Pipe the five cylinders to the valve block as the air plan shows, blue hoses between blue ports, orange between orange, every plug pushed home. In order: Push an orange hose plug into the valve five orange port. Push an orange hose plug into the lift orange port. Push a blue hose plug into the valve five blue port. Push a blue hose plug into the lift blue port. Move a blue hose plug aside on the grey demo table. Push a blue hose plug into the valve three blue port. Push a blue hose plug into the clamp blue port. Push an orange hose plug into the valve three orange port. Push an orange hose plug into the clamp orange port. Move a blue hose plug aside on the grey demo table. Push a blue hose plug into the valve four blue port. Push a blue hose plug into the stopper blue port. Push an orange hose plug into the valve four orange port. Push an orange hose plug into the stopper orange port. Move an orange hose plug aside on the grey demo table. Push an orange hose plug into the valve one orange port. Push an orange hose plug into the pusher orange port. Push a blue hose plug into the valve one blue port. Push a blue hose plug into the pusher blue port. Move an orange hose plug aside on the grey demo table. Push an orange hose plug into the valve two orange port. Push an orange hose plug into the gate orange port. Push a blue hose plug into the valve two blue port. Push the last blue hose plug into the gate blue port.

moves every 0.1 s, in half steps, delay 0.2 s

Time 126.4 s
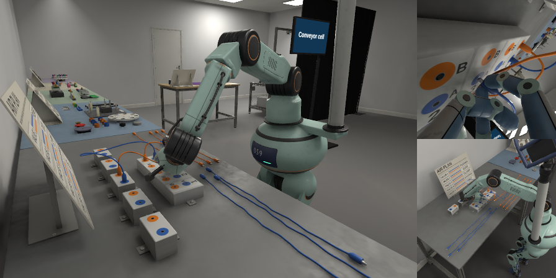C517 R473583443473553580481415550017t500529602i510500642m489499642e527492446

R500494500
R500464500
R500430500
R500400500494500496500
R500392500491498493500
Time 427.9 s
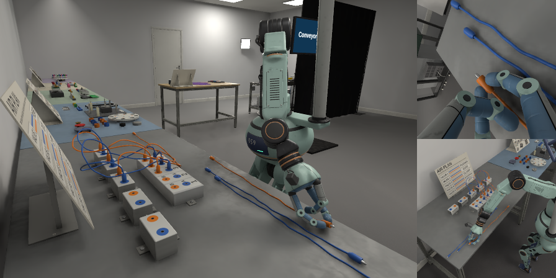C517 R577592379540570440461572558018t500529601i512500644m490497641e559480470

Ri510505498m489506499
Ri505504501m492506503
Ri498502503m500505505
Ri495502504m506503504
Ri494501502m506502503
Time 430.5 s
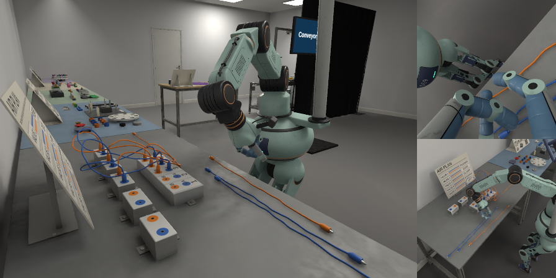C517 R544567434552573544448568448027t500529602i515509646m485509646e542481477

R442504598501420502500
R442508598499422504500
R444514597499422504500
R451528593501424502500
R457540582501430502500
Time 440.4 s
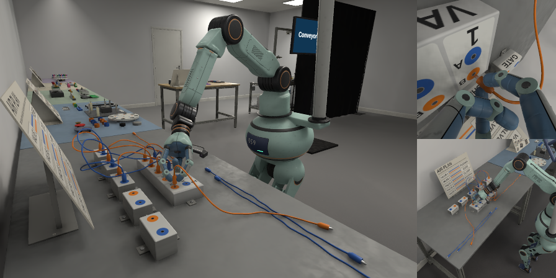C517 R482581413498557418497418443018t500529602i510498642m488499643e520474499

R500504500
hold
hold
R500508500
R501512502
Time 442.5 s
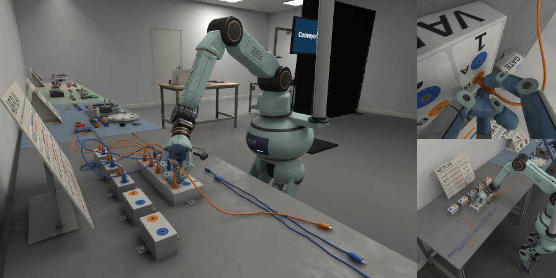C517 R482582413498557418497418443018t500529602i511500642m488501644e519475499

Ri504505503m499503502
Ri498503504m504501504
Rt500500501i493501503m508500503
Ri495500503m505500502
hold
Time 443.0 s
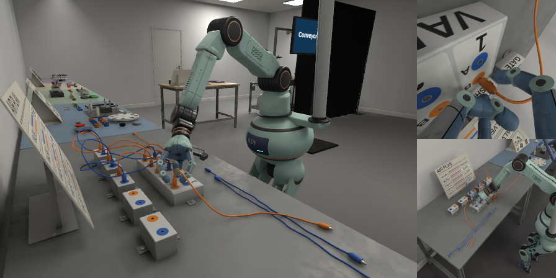C517 R482583413498557418497418443033t500529601i520508643m479508644e519475498

hold
Rm501500501
hold
R500498500
R499490504
R500482506
R499484504
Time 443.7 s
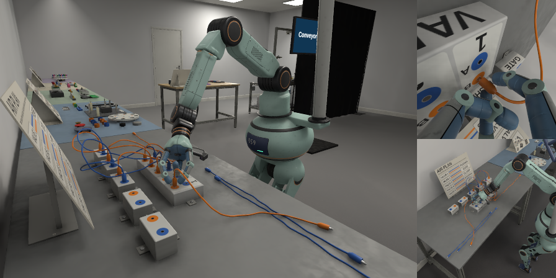C517 R482583413498557418497418443027t500529602i516508646m485508647e519475499

R501494502
hold
hold
Ri491496500m508496500
Ri480489487m520489487
Ri480489487m520489487
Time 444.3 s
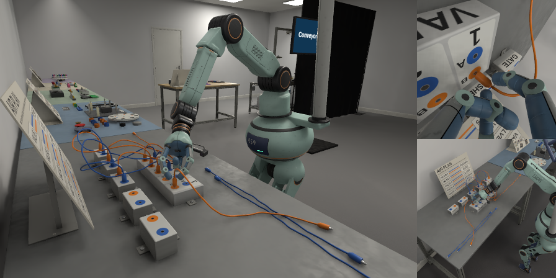C517 R482580414498557418497418443026t500529602i516508646m485508647e520473500

Ri480490486m520489486
Ri479493485m521493485
Ri478496485m522495485
Rm522496485
hold
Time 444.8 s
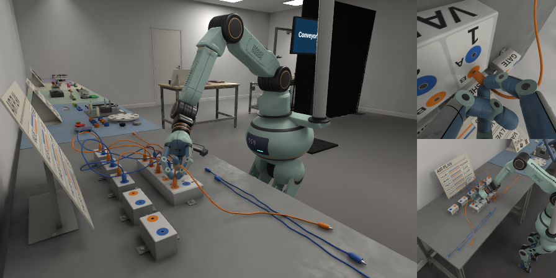C517 R482579414498557418497418443014t500529603i508500643m491500643e520473500

Rt500500499
hold
hold
R499506496
R498506494
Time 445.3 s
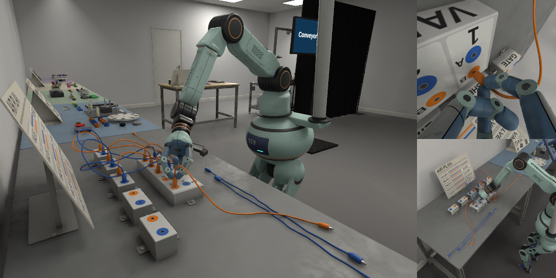C517 R482579414498557418497418443014t500529602i508500643m492500643e520473500

R499514496
R500522500
R501528502
R501530504
R501530502
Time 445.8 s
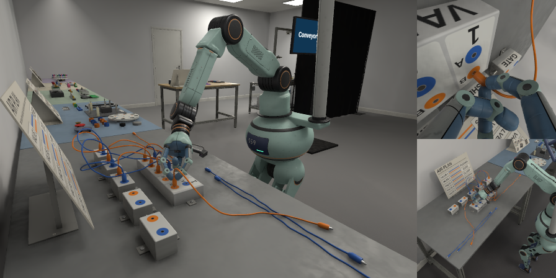C517 R482580413498556417498417444015t500529601i508503643m492503643e520474499

hold
R501512496
R501502496
R501502496
Ri478493485m522493485
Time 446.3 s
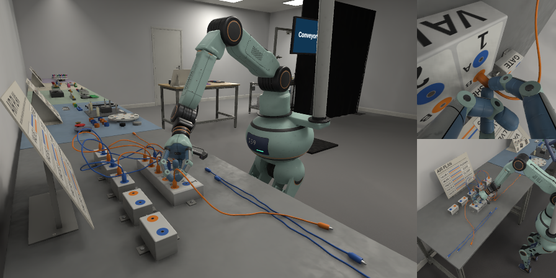C517 R482582414498556417497417444017t500529602i508506643m492506643e519475499

R501506497t500500501i478494486m522494486
hold
Ri495500496m505500496
Ri510506499m490506499
hold
Rt500500499i510505498m490505498
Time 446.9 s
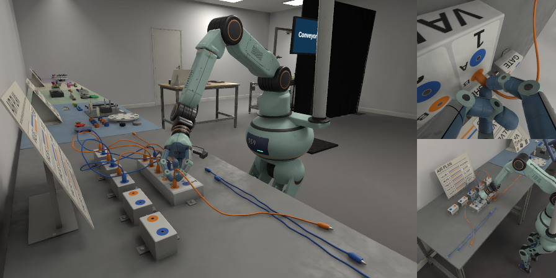C517 R482581414498557418497418443016t500529603i509504642m491504643e520474499

Ri505503502m495503502
Ri500500504m500501504
Ri495498503m504499503
Rt500500501i496498503m504499503
hold
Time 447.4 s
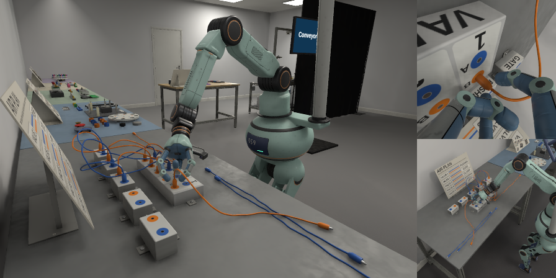C517 R482582413498557418497418443031t500529602i518510644m481510644e520475499

Ri499500502
hold
hold
R499486522
R499468545
R500446553
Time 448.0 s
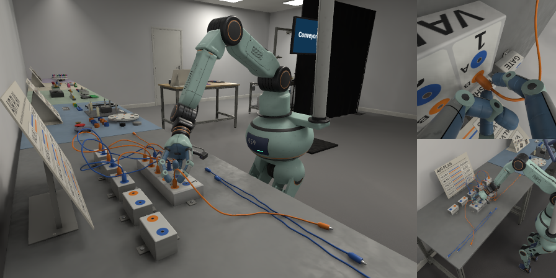C517 R482582414498557418497418443027t500529602i515509647m485509646e519475499

R500432547
R501422527
R500418511
R501424502
R500436500
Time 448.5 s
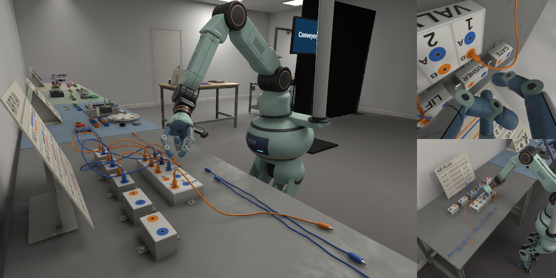C517 R482564425498557418497418443026t500529603i515509647m485509646e524461508

R499462498
R499488498
hold
R500500500
R506500498
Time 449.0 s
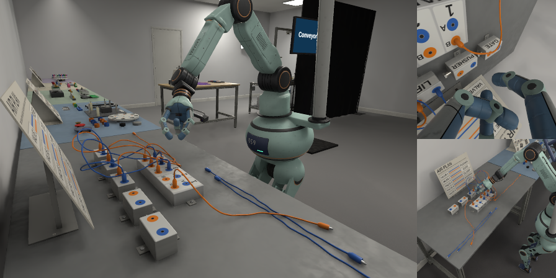C517 R482553425498557418497418443026t500529602i515509647m485509646e529453513

R533498486499494498500
R566496471500490494500
R586496462502498471500
R595496457509510448500
R595496457514518433500
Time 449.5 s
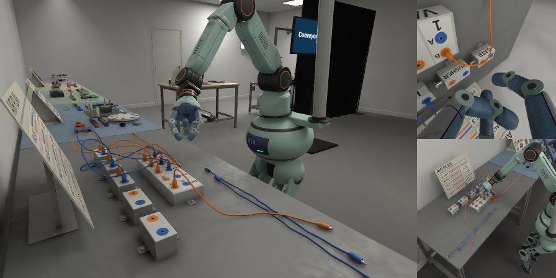C517 R492553420504557418495418443026t500529602i515509647m485509646e532452511

R595494457518524427500
R593494457524526427500
R595494457529528428500
R597496456533528428500
R598496453537530431500
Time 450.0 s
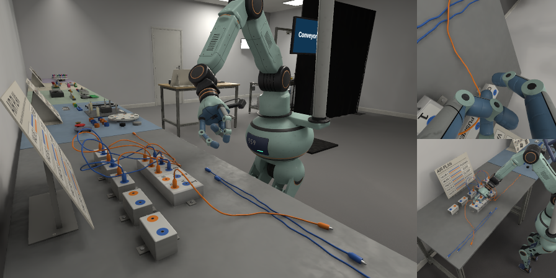C517 R518552408526560424439449439026t500529603i515509647m485509646e538452505

R598500453541530436500
R599504455544532439500
R599514455549534442500
R593528457552534445500
R580546462554536450500
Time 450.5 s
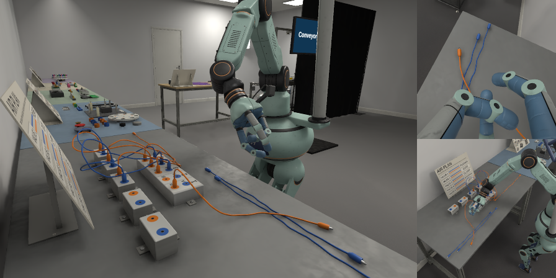C517 R546552396545564438412518456026t500529603i515509647m485509646e545454496

R567562467556540456500
R551576475558544462500
R536584482558544466500
R525582487550540473500
R520574491540532481500
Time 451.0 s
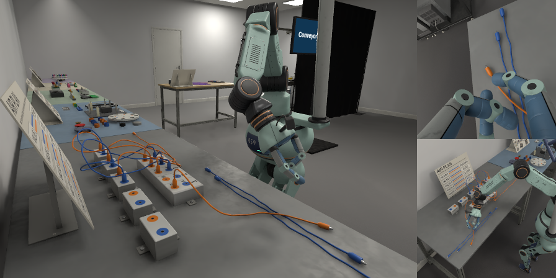C517 R564568387555571456424564510026t500529602i515509647m485509646e550467481

R517564494524518489500
R511550496509506495500
R506526498
R501506497500500500500
R500500500
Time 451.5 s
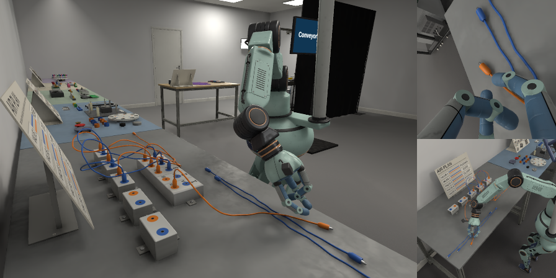C517 R569586385557574464438567540026t500529603i515509647m485509646e551482472

hold
R502502499
R516506492
R533510486500502500500
R543512482
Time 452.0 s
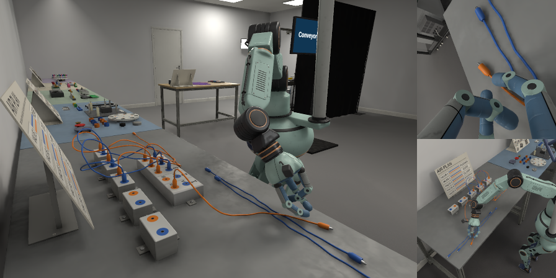C517 R569586385557574464437567540026t500529603i515509647m485509646e551483472

R538514482500504500500
R524520489
R508526497
R500526500
R498524501
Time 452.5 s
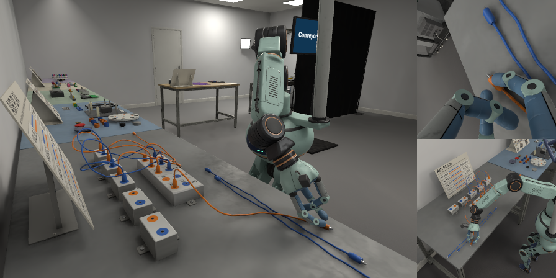C517 R578590381556574463438567541026t500529602i515509647m485509646e555486469

R500516500
Ri501503501m500503501
Ri502506502m500506503
Ri503509503m500509504
Ri491501501m511501501
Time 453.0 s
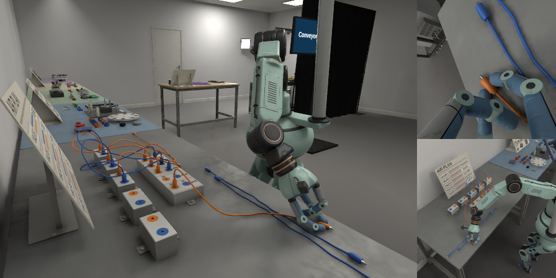C517 R577594381556574463438567541024t500529602i514506645m485506645e555489468

Ri480492489m521491487
Ri481493489m519492487
Ri483497490m517496488
Ri485501493m516501492
Ri485501493m515502492
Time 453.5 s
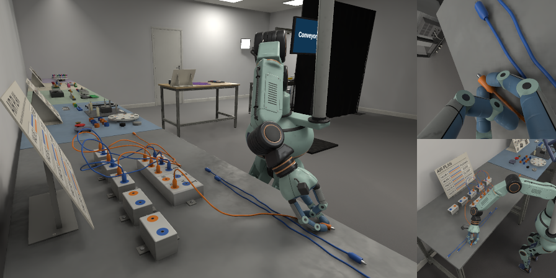C517 R578595381556574463438567541018t500529603i512501645m490499644e555489467

Rt500500499
Rm515501493
hold
hold
Rt500500501i481494488m519494487
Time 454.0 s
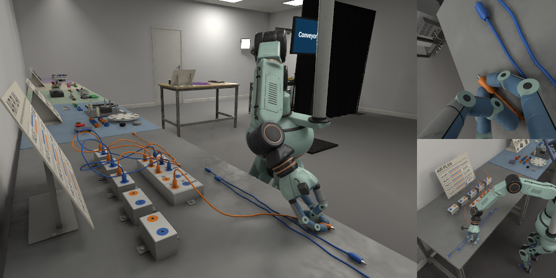C517 R578594381556574463438567541018t500529602i512502645m489501644e555489467

Ri481493487
hold
Ri481496489m519498489
Ri481498490m518499490
hold
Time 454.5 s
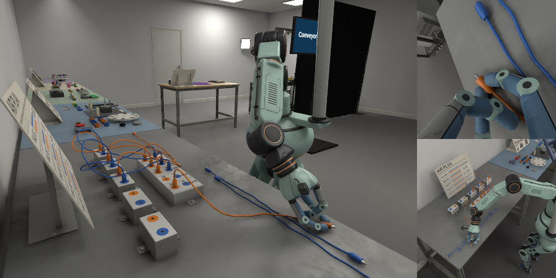C517 R578595381556574463438567541018t500529603i512499643m489497642e555489467

Rt500500499
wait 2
Ri480496487m520497487
Rm521497486
Rt500500501i479496487
Rm520498488
hold
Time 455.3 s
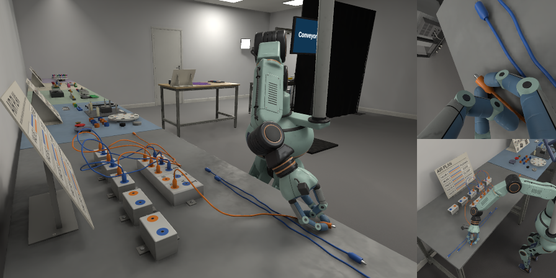C517 R578595381556574463438567541018t500529602i511498642m490496641e555489467

hold
Rm520499489
hold
hold
R500474500
R498444501501498502500
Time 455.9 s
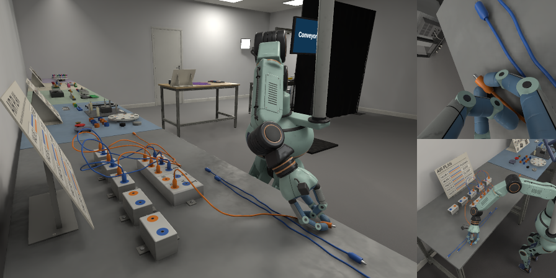C517 R578595381556574463438567541018t500529603i511498642m490496641e555489467

R494418500503496514500
R485408501507494525500
R461406504510492533500
R434414505512490538500
R414428508513490540500
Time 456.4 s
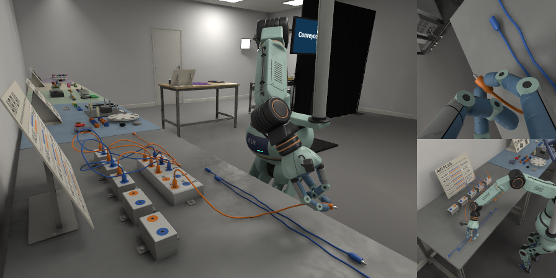C517 R576579381550580466431560541018t500529603i511498642m490496641e558478472

R403440508511490541500
R397448510511490543500
R395450511513490542500
R395452511513492542500
R396454513513492542500
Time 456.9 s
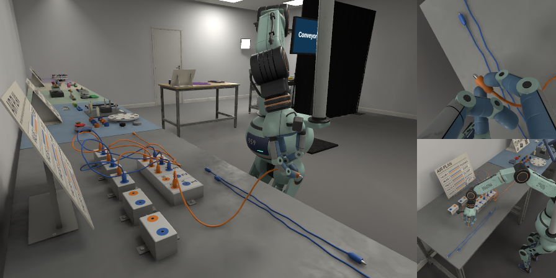C517 R552561385520596479412527539018t500529603i511498642m490496641e558469477

R398454512511490543500
R395456511512490545500
R393460511514490544500
R392468512513490542500
R390474513511490543500
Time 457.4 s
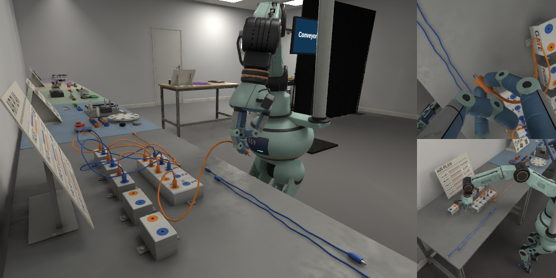C517 R523548389484598490406488532018t500529603i511498642m490496641e556469477

R390480515511490543500
R388490515512490545500
R386500514512490545500
R386510514511490543500
R388524515511490543500
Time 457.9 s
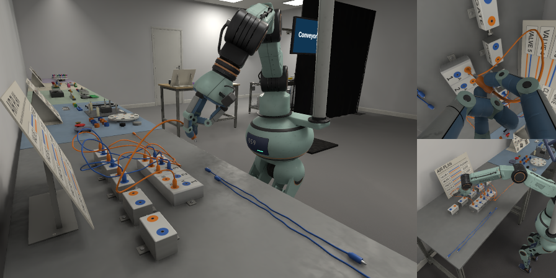C517 R493541394449586498416450520018t500529603i511498642m490496641e552473476

R400546513513490542500
R410570512512492538500
R436588506507494525500
R461598504
R477592502
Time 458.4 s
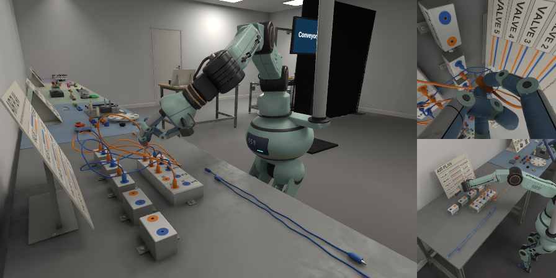C517 R464549398422562502438422506018t500529603i511498642m490496641e545484474

R485582501
R489566500
R494550500
R496528499
hold
